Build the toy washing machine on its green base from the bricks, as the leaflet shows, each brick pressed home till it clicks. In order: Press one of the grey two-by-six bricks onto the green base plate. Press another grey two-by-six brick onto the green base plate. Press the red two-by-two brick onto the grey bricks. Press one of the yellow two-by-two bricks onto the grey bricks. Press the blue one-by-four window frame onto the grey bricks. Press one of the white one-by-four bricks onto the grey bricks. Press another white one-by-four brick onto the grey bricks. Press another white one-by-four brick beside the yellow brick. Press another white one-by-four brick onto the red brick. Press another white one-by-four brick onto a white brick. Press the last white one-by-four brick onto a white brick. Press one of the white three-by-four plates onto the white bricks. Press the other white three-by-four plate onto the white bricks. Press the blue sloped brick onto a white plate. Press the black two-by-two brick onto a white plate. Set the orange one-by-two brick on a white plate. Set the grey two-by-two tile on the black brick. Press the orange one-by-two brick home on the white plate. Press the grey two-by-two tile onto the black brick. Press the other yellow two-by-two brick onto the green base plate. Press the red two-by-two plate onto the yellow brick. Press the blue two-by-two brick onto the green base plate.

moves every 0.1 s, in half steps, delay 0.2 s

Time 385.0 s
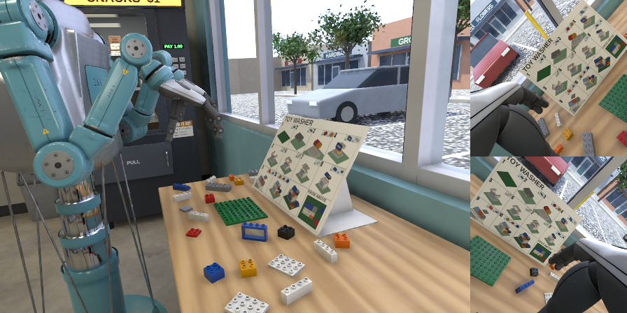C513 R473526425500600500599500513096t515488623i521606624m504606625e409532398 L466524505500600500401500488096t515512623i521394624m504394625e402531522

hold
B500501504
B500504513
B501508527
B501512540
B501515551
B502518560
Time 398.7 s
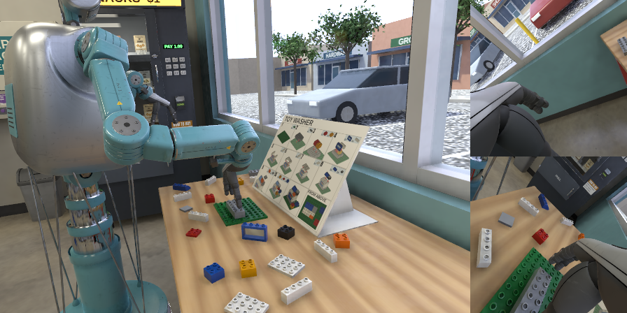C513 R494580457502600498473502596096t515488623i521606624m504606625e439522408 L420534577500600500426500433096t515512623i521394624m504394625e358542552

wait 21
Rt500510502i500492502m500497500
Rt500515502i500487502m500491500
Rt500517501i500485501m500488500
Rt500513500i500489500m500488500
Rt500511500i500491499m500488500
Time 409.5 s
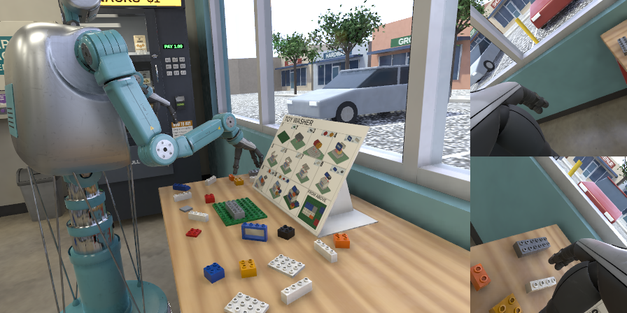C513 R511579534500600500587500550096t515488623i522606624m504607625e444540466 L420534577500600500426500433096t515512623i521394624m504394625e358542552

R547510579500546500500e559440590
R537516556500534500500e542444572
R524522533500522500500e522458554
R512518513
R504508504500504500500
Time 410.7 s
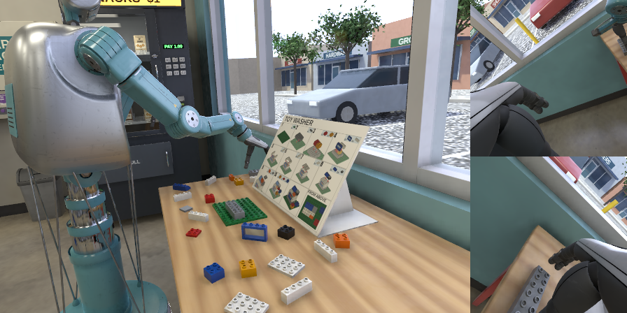C513 R522583553500600499599500514096t515488623i522606624m504607625e456525489 L420534577500600500426500433096t515512623i521394624m504394625e358542552

hold
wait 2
R502504504502498500500
R503510508
R501518506
R500524504
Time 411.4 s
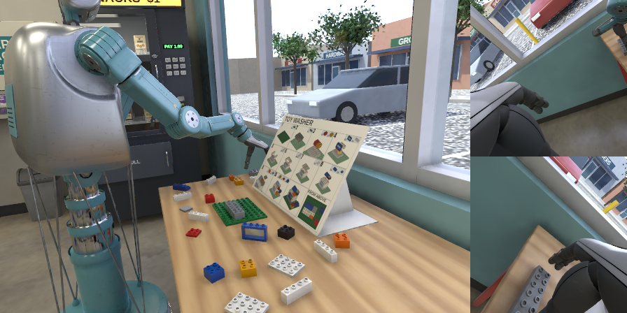C513 R522584553500600500599500515096t515488623i522606624m504607625e456525490 L420534577500600500426500433096t515512623i521394624m504394625e358542552

R500526500
R500522500
R498514500
hold
hold
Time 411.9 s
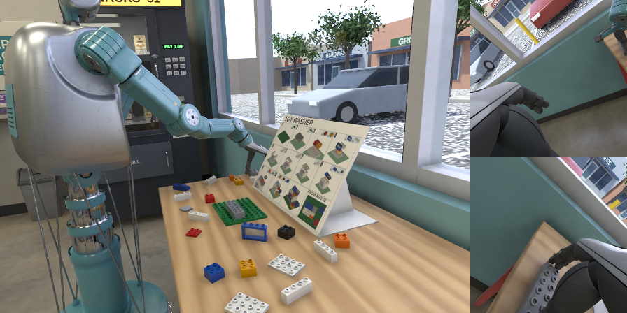C513 R522589554500600500599500515096t515488623i522606624m504607625e456524492 L420534577500600500426500433096t515512623i521394624m504394625e358542552

hold
hold
hold
R502500502
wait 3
Rt500507501i500498501m500497500
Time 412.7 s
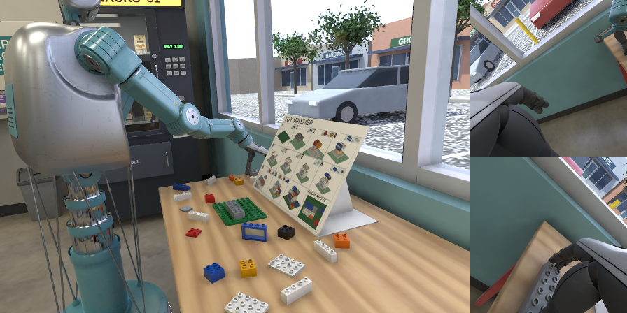C513 R522590554500600500599500515096t515488623i522606624m504607625e456523492 L420534577500600500426500433096t515512623i521394624m504394625e358542552

Rt500509501i500495501m500495500
Rt500508501m500495500
Rt500501500i500498500m500495500
Rt500503501m500499500
Rt500513502i499492502m500497501
Rt501524502i499486503m500494501
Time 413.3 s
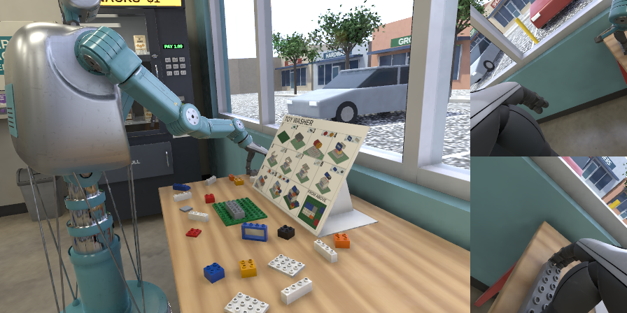C513 R522590554500600500599500515094t515493624i522603625m504602625e456523492 L420534577500600500426500433096t515512623i521394624m504394625e358542552

Rt501531501i499480504m500490501
R500494500i499480503
R500470500500498500500m500489500
R498446496500496500500i499479503
R484446482500486500500e502528445
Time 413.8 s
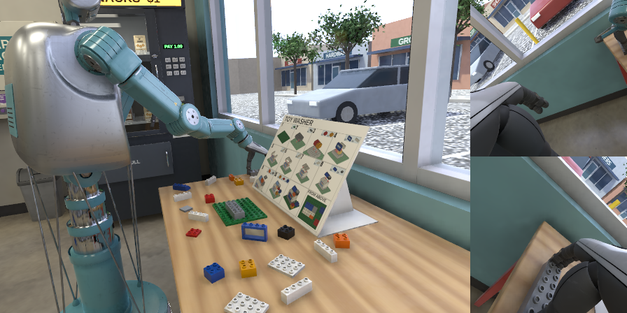C513 R522589554500600500599500515090t515496624i521602625m504602625e456524492 L420534577500600500426500433096t515512623i521394624m504394625e358542552

R467462461500472500500e500540415
R451478439498460500500e493544390
R439488426498452500500
R434496419500450502500
R436498415500450502500
